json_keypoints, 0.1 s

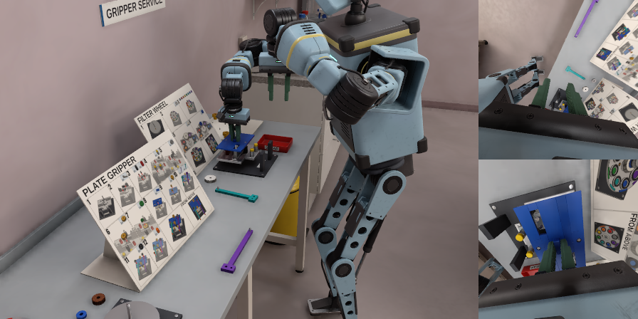R 437 -109 103, -6 -11 -99, 89 -45 0, 11. L 351 270 392, 0 1 -100, 97 -24 -1, 32. Base. Camera 616 1539 828, -10 -89 -44, -99 12 -1
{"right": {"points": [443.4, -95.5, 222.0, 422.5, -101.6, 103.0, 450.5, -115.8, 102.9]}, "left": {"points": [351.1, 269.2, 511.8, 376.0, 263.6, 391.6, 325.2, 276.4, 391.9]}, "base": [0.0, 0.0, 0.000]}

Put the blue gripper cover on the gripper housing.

{"right": {"points": [443.4, -95.4, 217.0, 427.6, -104.2, 97.9, 445.4, -113.2, 97.9]}, "left": {"points": [350.9, 269.3, 512.1, 375.8, 263.7, 391.9, 325.0, 276.5, 392.2]}, "base": [-0.1, 0.1, 0.000]}
